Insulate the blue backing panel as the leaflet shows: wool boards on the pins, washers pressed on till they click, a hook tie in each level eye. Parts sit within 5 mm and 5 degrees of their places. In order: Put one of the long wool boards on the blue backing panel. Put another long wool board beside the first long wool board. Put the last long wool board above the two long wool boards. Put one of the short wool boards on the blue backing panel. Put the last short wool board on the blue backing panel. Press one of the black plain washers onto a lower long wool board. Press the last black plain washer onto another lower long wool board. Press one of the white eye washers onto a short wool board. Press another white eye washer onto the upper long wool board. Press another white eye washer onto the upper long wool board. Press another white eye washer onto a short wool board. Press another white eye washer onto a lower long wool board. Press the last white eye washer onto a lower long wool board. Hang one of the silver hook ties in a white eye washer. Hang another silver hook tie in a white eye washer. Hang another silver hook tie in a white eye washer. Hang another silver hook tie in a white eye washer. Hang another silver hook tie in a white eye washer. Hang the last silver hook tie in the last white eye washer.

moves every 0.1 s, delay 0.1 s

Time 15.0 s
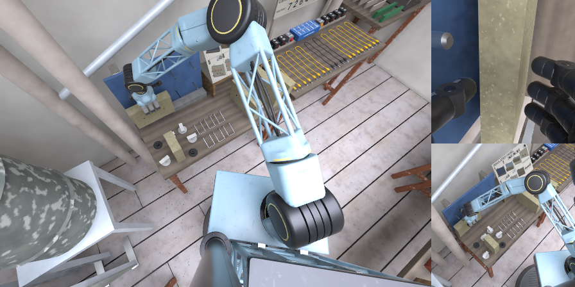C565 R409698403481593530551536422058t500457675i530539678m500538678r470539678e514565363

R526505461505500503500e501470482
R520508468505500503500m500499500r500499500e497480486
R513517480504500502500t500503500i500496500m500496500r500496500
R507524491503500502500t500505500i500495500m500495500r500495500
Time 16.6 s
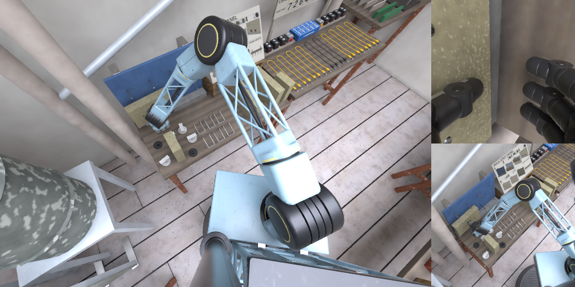C565 R412734398471584546546554430044t500466676i530533678m500533678r470533678e504585367

R496501507t500498500
hold
hold
R501499499t500496501
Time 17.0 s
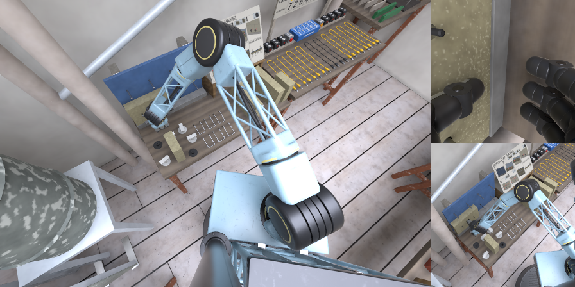C565 R410734401471584546546554430043t500466675i530533678m500533678r470533678e502586367

R506495492t500492501i500504500m500504500r500504500
R513489485500501500500t500488500i500508500m500508500r500508500e511488501
R524484484498505499500t500490500i500509500m500509500r500509500e515481500
R535482489497509499500t500494500
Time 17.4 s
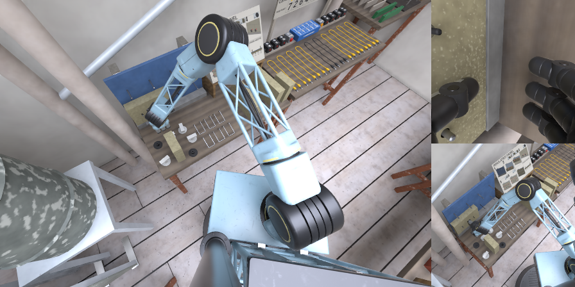C565 R414731397471584546545554429056t500458676i530538678m500538678r470538678e505583367

R544482497496514498500t500498500
R550482503495517498500
R553482510495519498500e527475499
R554483513495520499500e530478500
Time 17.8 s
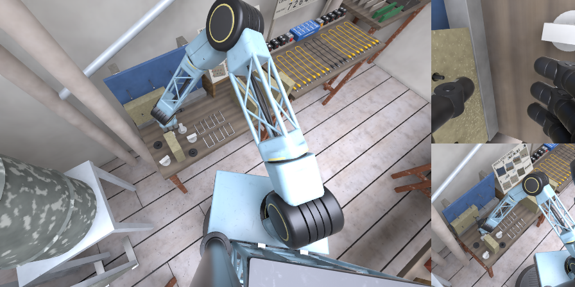C565 R432724396481587546531549419064t500455676i530542678m500542678r470542678e513573367

R553484516495520499500e530480500
R552485517495520500500
R553486518495520501500
R553486520495520502500
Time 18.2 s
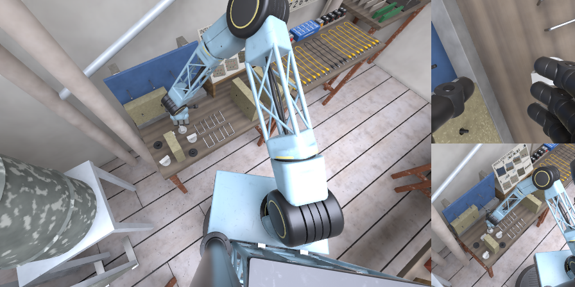C565 R453718402493590543507544410064t500455676i530542678m500542678r470542678e525565367

R552486519494519503500e540485499
R551487519494518504500
R552487519493518505500
R550486519492518506500
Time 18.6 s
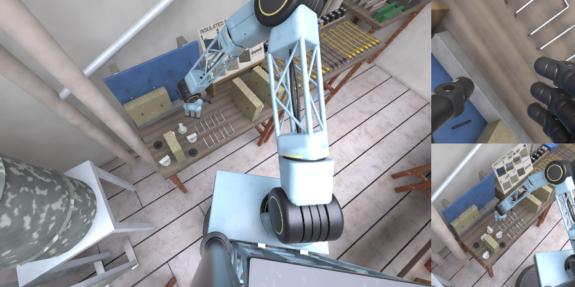C565 R474713410499593537481536409064t500455676i530542678m500542678r470542678e541558366

R549487518492517507500e550491496
R549487518491516507500e554496497
R548488518490515508500e558501497
R547488518490514508500e561506496
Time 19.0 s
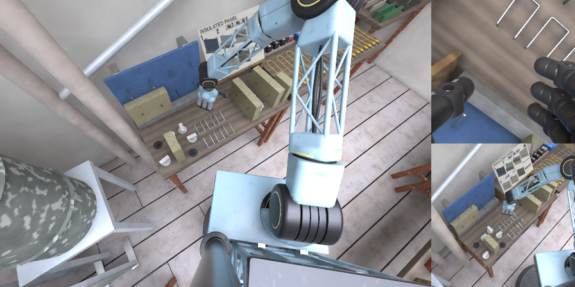C565 R494707417498596526457523413064t500455676i530542678m500542678r470542678e560554364

R546489517489514509500
R546489517488514509500
R545489517487513509500
R544490517487512509500
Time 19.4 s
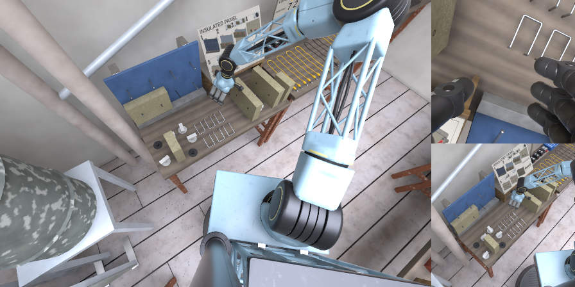C565 R512702424490599513439504421064t500455676i530542678m500542678r470542678e585557363

R543491516486511509500
R544492516486511508500e549534495
R543494517485511507500
R543496517485510507500
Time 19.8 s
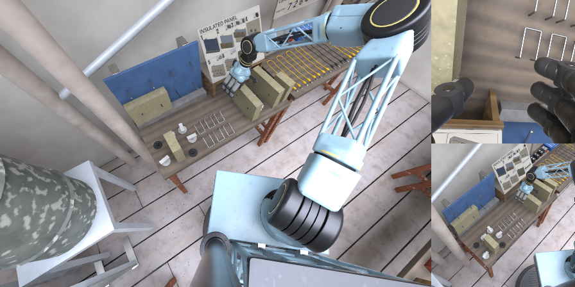C565 R530698430479598497428482433064t500455676i530542678m500542678r470542678e607568360

R540499516485509506500
R537503514487508505500
R527508510491505503500
R517511506
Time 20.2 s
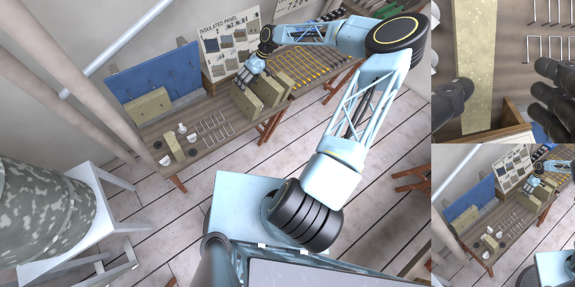C565 R546698436469593482422464448064t500455676i530542678m500542678r470542678e618581360

R507508502499500500500
hold
hold
hold
R500509501
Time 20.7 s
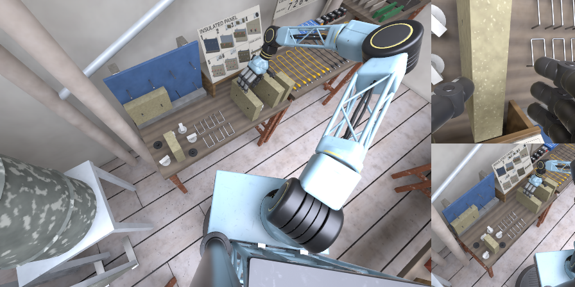C565 R549700437469593480422463449064t500455676i530542678m500542678r470542678e619585361

R502519502
R503529502
R503531502500501500500e501521506
R501526501e501518505
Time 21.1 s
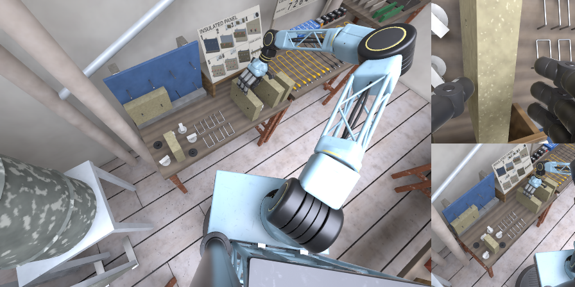C565 R549707438469593480422463449064t500455676i530542678m500542678r470542678e619589362

R500519501t500502500i500499500m500499500r500499500e501513503
R500514500
R500513499t500509499i500496500m500496500r500496500
R500508500t500501500i500500501m500500501r500500501
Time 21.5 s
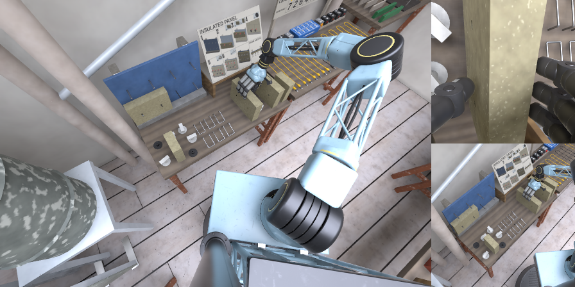C565 R549716438469593480422463450063t500456676i530542678m500542678r470542678e619596364

R500503500t500507499i500496500m500496500r500496500
Rt500498500i500500501m500500501r500500501
Rt500501500i500498500m500498500r500498500
Rt500503501i500496500m500496500r500496500
Ri500494500m500494500r500494500
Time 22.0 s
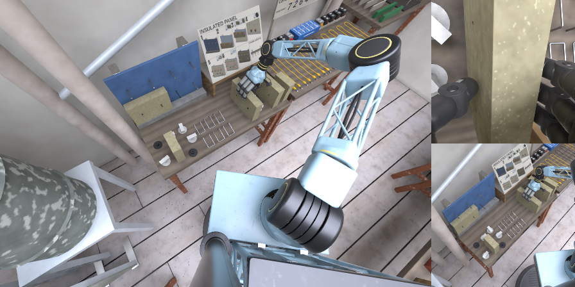C565 R549718438469593480422463450056t500460675i530539678m500539678r470539678e619597364

Rt500504501
Rt500501500i500499500m500499500r500499500
Rt500508498i500497499m500497499r500497499
Rt500516495i500493498m500493498r500493498
Rt500521494i500490498m500490498r500490498
Ri500490498m500490498
R499499499t500520495i500489498m500489498r500489498
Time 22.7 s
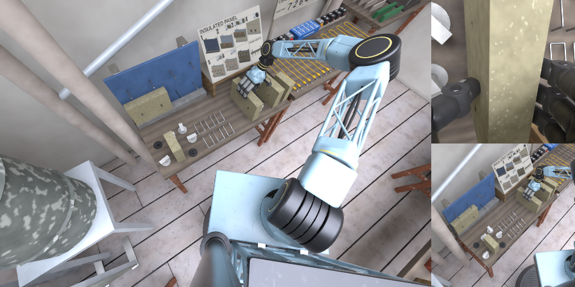C565 R549718438469593480422463450049t500463676i530535678m500535678r470535678e619597364

hold
hold
R500500500t500520494i500490498m500490498r500490498
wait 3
R500487500
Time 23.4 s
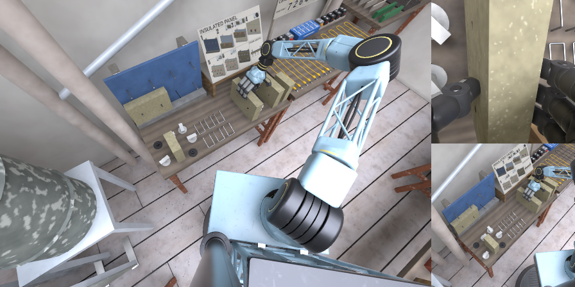C565 R549718438469593480422463450048t500463676i530535678m500535678r470535678e619596364

R499473500
R497459499
R493456497500502499500
R487461495500507498500
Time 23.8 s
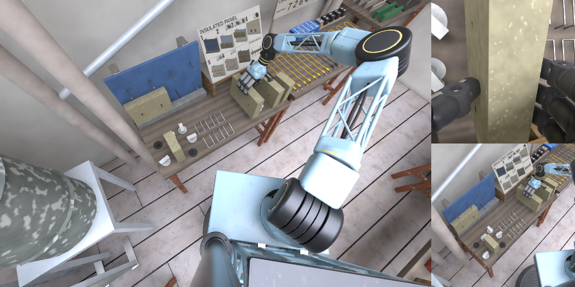C565 R548707438469593481422463450048t500463676i530535678m500535678r470535678e619590363

R480470492500512497500e494469492
R474481488500516497500e491470493
R471487488500518497500e486469494
R468492487501519497500e480468496
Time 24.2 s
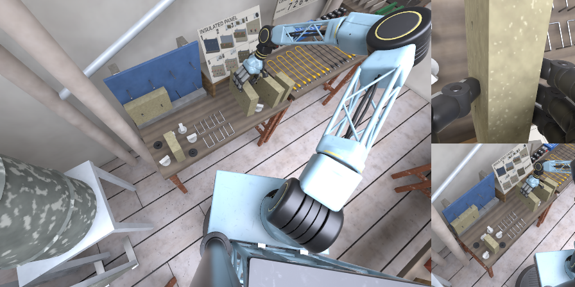C565 R540696434470594487412467465048t500463676i530535678m500535678r470535678e616577359

R467496487501520497500e477470497
R467500486501520498500
R467503486501520498500
R467504486501520498500
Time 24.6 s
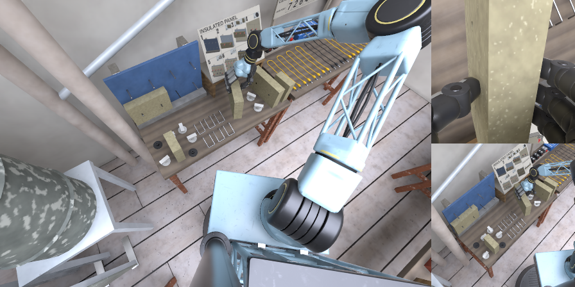C565 R527695429471596496405471490048t500463676i530535678m500535678r470535678e607564358

R467505486501520499500
R468506487501520500500
R468507487502520500500
R467507488502520500500
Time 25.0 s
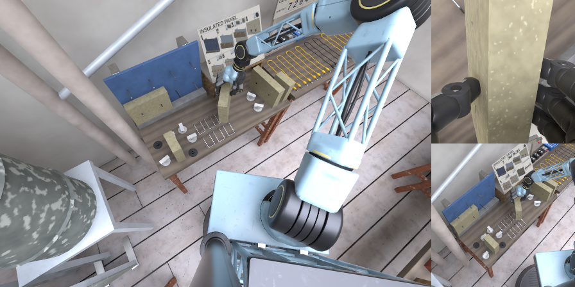C565 R513698424472596505406472518048t500463676i530535678m500535678r470535678e592554358

R466507488502519500500
R467507490502519501500
R467508491502520501500e445486498
R468507493502519501500e448490498
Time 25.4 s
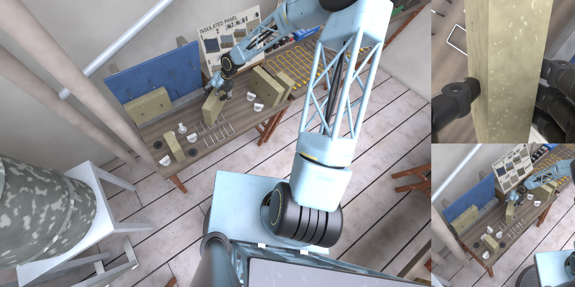C565 R500701420474595515414470542048t500463676i530535678m500535678r470535678e571546358

R469507494502518502500e447492496
R471506497502517502500e446493494
R472505499502516502500e446495492
R473504502502515502500e445496491
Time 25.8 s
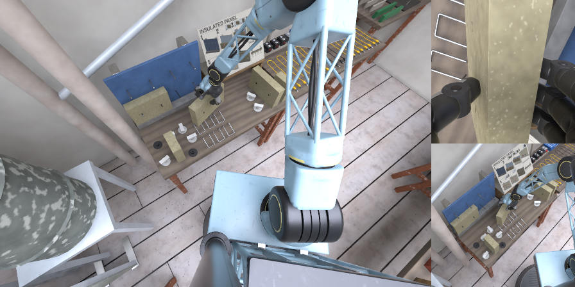C565 R487704418476594523429467562048t500463676i530535678m500535678r470535678e550543357

R473504504502515503500e445499490
R471504507502515503500e444502489
R469504515502513502500e455508494
R467503524502509501500e469514502
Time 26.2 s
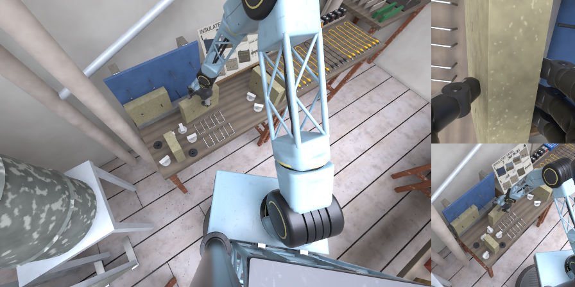C565 R476706421478593530445463575048t500463676i530535678m500535678r470535678e530543353

R473502528501505501500
R480500525
R490499516501500500500
hold
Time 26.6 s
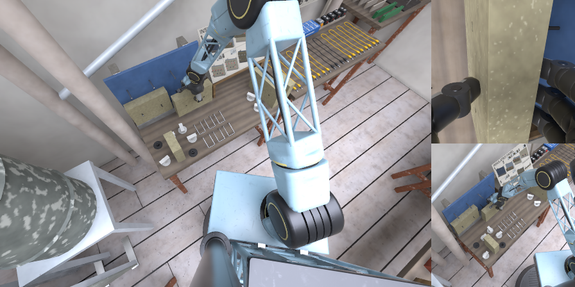C565 R466707431479592532450462578048t500463676i530535678m500535678r470535678e524549356

hold
hold
hold
R498501505
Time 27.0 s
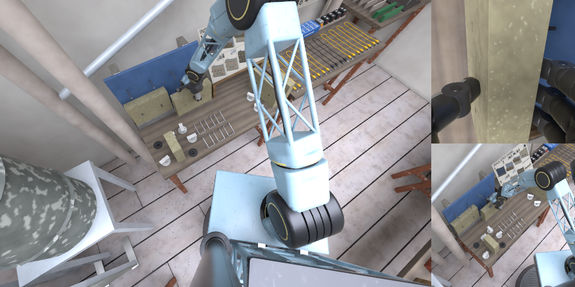C565 R465707432479592533450461577048t500463676i530535678m500535678r470535678e523550357

R497503509
R496503511
R497501509
R496499507
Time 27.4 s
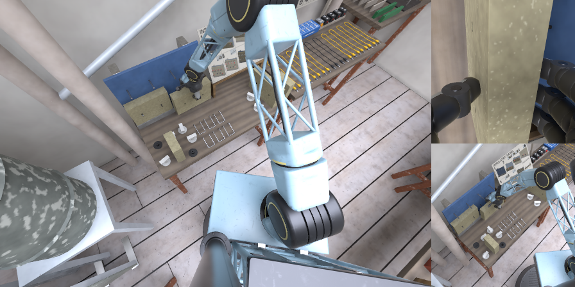C565 R464708435479592533450461577048t500463676i530535678m500535678r470535678e524552358

R495499507500500501500
R494499508
R495500509
R494499510
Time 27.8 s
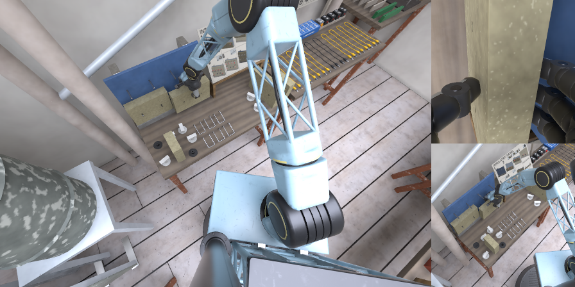C565 R462708438478592532450461577048t500463676i530535678m500535678r470535678e525554360

R493499510
R494499510
R495499509
R497499506
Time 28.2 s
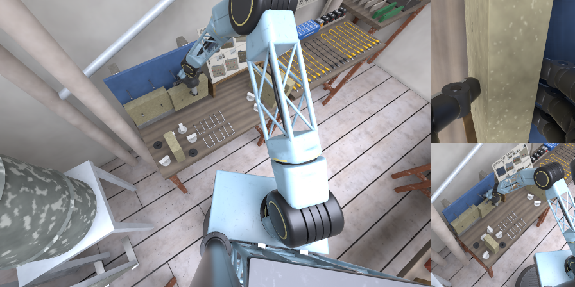C565 R460708442478592532450461577048t500463676i530535678m500535678r470535678e526557363

hold
R500500499
hold
hold
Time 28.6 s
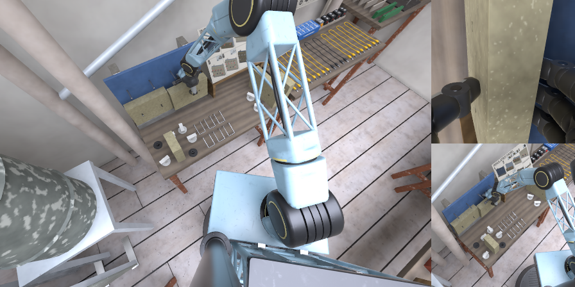C565 R459708443478592532450461577048t500463676i530535678m500535678r470535678e526559363

Rt500510498i500495499m500495499r500495499
Rt500499500i500499500m500499500r500499500
Ri500501500m500501500r500501500
hold
R500500500t500500499i500502500m500502500r500502500
hold
Rt500497500i500504500m500504500r500504500
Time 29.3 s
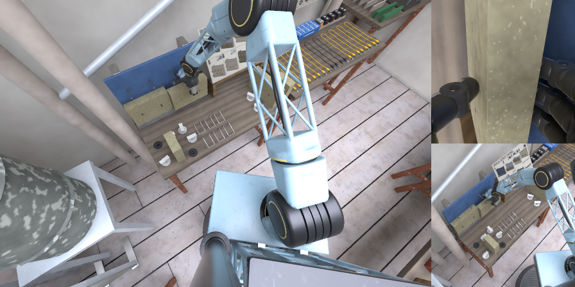C565 R459708443478592532450461577052t500461676i530536678m500536678r470536678e526558363

Ri500503500m500503500r500503500
hold
Rt500499500
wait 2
R500488500
R500477500
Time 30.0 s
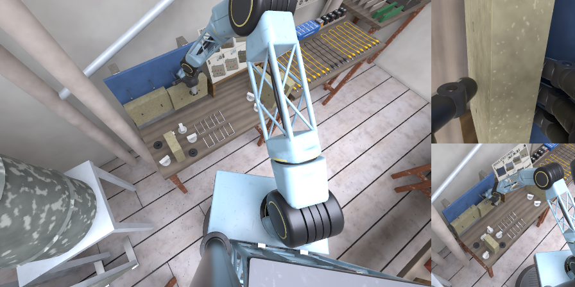C565 R459708443478592533450461577057t500458676i530539678m500539678r470539678e526558363

R502472497
R505478493501500500500
R511488483502500501500
R516495474504500502500
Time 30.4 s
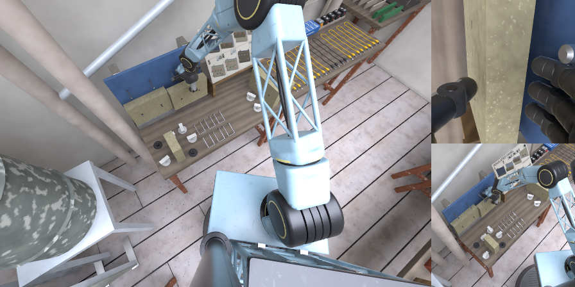C565 R459699442478592533450460577058t500458676i530539678m500539678r470539678e528552360

R519499469504500502500
R518501469504500502500
R518503470504500502500
R518506472504500503500
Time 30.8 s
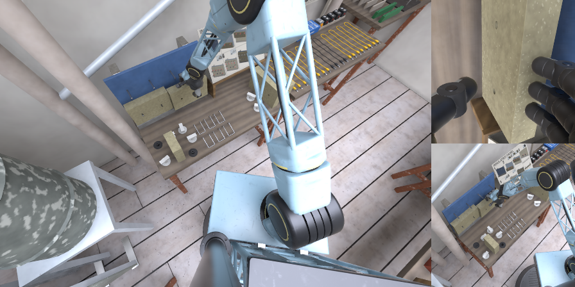C565 R466698431475589538451455575058t500458676i530539678m500539678r470539678e521542350

R516510475504500503500
R512520483504501502500e460509487
R505529491505501502500e459522496
R500541499505500502500e457537506
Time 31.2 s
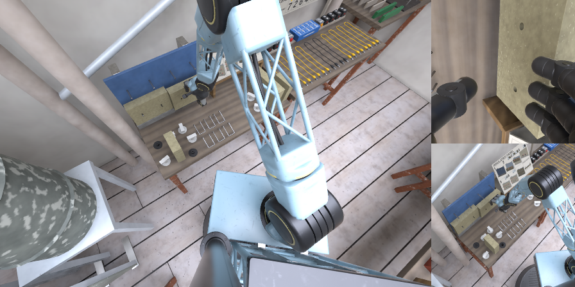C565 R472702421471586543453448572058t500458676i530539678m500539678r470539678e506540341

R498550504505500503500e456549511
R496554507505500503500e459555514
R495552507506500503500
R494542509505500502500
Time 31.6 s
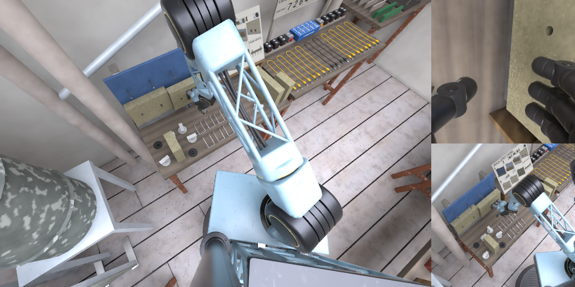C565 R472721422468581548456442568058t500458676i530539678m500539678r470539678e491557344

R492531512504500502500
R490518517
R488509518
R489503517
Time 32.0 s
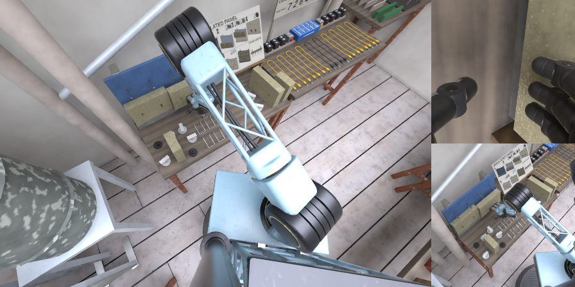C565 R469734427466578552457437565058t500458676i530539678m500539678r470539678e484572349

R491503514
R493502512
R493502511
R496501506
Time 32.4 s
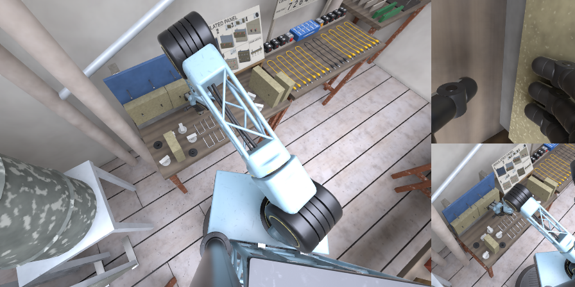C565 R465735433466578553457437565058t500458676i530539678m500539678r470539678e484575351

hold
hold
R505494492500501500500t500499500i500502500m500502500r500502500
R512489485500502499500t500497500i500505500m500505500r500505500
